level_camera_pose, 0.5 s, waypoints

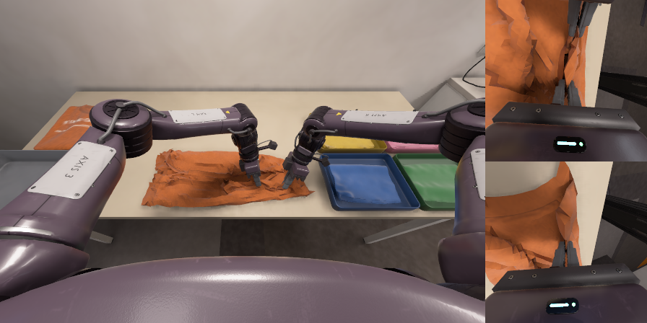R 167 609 312, -28 90 -33, 0 -34 -94, 4. L 60 606 323, 27 90 -33, 0 -34 -94, 6. Base. Head 0 55. Camera 652, 0 82 57, 100 0 0
R542652328472590467500466406004 L515652331527590467500466406006 B500500500 E500500

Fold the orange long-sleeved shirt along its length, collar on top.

R542654330472588461500460409001 L515653333527588461500460409007
